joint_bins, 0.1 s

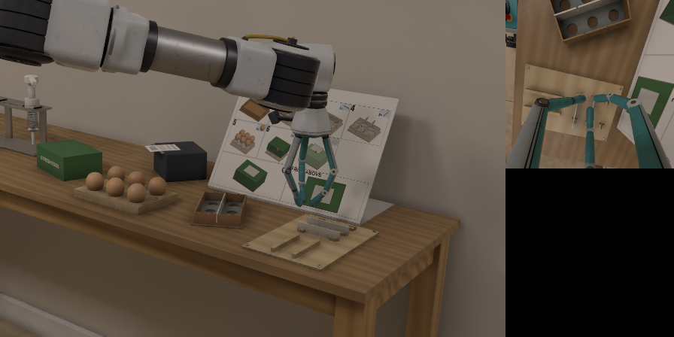R joints 75 45 -79 78 79 -87 54, 666 -353 67, 0 0 -100, 93 -37 0, 18, tips 0 -16 199, 14 8 199, -13 8 199. Torso joints 374. Base. Camera -710 -970 553, 85 46 -27, 49 -87 5

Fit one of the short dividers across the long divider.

129 128 128 119 129 128 107 27 128 128 128 128 128 128 128 128 128 128 128 128 128
